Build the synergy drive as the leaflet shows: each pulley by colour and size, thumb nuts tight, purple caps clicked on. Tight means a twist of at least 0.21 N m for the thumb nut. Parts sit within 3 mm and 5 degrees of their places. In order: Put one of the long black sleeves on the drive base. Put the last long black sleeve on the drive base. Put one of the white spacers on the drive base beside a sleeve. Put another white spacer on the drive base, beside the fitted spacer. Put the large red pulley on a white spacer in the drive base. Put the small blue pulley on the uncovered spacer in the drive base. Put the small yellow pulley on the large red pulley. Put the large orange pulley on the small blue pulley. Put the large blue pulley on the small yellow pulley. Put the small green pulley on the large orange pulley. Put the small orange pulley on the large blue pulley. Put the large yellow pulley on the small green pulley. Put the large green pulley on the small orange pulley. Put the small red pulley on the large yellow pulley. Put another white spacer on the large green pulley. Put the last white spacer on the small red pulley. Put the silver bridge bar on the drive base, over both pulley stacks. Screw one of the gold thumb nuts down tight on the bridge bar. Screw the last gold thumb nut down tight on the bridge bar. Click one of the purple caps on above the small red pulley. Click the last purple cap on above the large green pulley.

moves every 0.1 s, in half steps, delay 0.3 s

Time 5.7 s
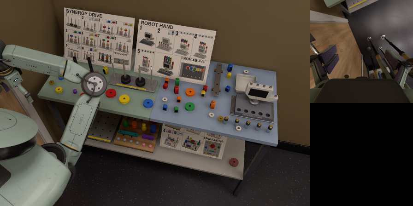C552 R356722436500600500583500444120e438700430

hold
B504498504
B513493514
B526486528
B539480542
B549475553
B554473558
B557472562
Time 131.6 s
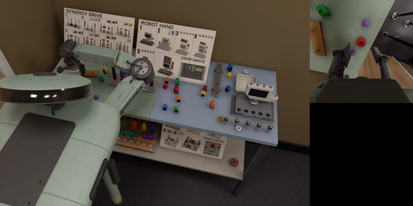C552 R400769491500600500511500401061e484711458

hold
R499520501501502499489
R497544500
R497566500501500501500
R499576501
R500564500
R500542500
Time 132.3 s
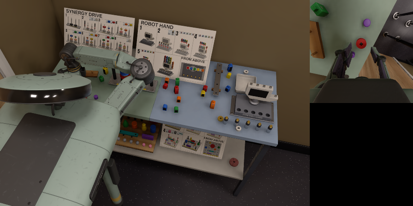C552 R400775491501600500510500401050e484712459

R500520500
R500506500
hold
R500500500
R500500500500500500460
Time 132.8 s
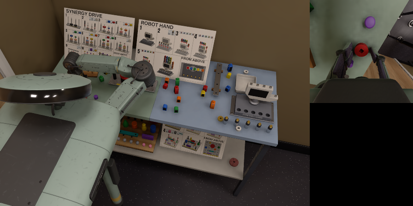C552 R399787491500600501511501401050e485718461

R500500500500500500460
R500500500500500500460
R500500500500500500460
R500500500500500500463
hold
hold
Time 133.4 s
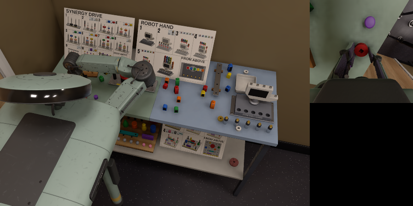C552 R400787491500600501511501401037e485718461

hold
R500496500
R500480500
R503460503
R514432505500498500500
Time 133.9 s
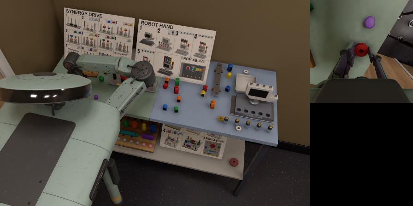C552 R400787491500600501511501401036e485718461

R530416508499496499500
R553414513499494499500
R573426520499490499500
R588434525500488500500
R591442525500488500500
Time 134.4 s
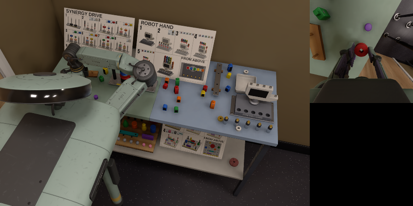C552 R404772492500600501513501401036e486713457

R595444526499488499500
R596446527499488499500
R596450527500486497500
R599454527500486497500
R599462527500486497500
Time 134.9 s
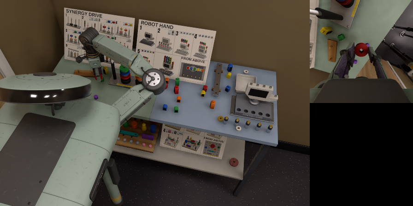C552 R426756498499600500523500403036e496712445

R603470529501488499500
R608480530501486499500e512484463
R608490530500486500500e510482466
R602498530501488499500
R592508526501490499500
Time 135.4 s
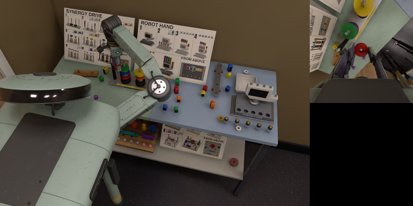C552 R452745505499600501534501406036e502714436

R569512519500492497500
R545512513500494497500
R520508507
hold
hold
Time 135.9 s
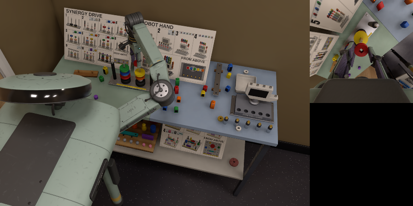C552 R475746512500600500543500410036e505714431

hold
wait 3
R497508503500498500500
R497516506
R499522504500498500500
R500522500
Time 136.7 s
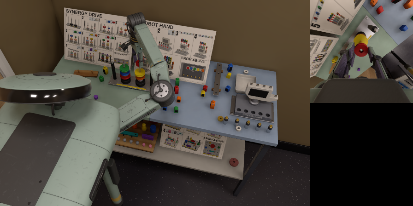C552 R477747512501600500544500410036e505714431

R500528500e504498490
R500532500e502488486
R500536500e502494489
R500536500
R500532500
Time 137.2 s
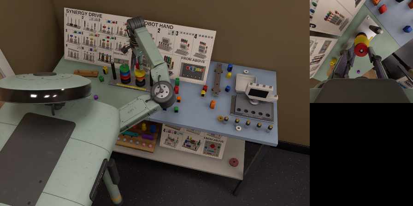C552 R476753513501600500545500411036e505716431

R500524500
R500512500
R500504500
hold
hold
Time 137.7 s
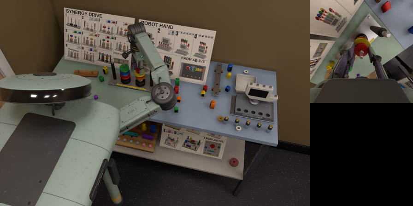C552 R476761513501600500545500411036e506717429

R500498500500500500511
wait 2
R500494500
R500480500
R500464500
R500442500
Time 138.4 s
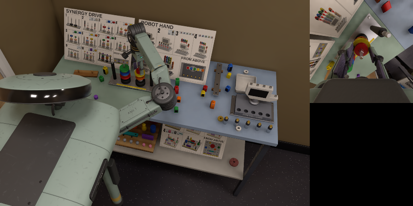C552 R476761513501600501545500411047e507717429

R500422500
R500406500
R500402500
R500408500
R500418500
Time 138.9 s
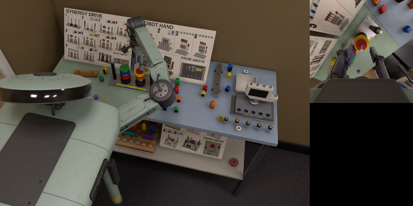C552 R476749513501600501545500411047e504712430

R500442500
R500462500
R500482500
hold
hold
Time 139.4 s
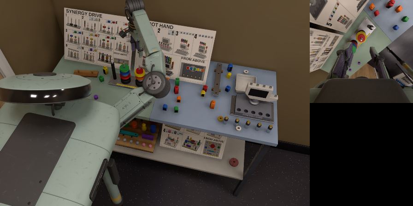C552 R476727513500600501545500411047e498702432

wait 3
B501496500
B503491500
B505486500
B507482500
B509477500
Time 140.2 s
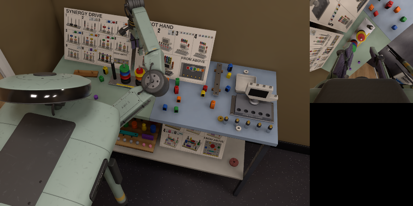C552 R477725513501600500545500411047e498701433

B511473500
B512469499
B514465499
B514463500
B516460500
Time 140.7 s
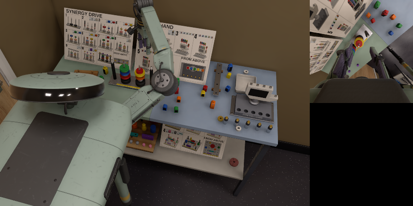C552 R487725514501600501545500411047e508701434

B516458500
B517456500
B517455500
B518455500
B518454499
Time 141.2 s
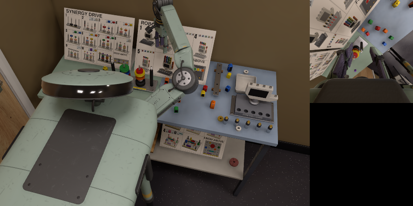C552 R509725516501600501545500411047e530701436

B518454499
B517456500
B517457500
B517458500
B515461500
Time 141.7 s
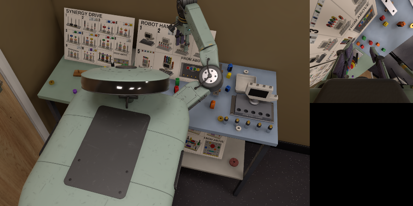C552 R534725519500600500545500411047e555701439

B514464500
R497498500 B513467500
B512470499
B510474500
B508478500
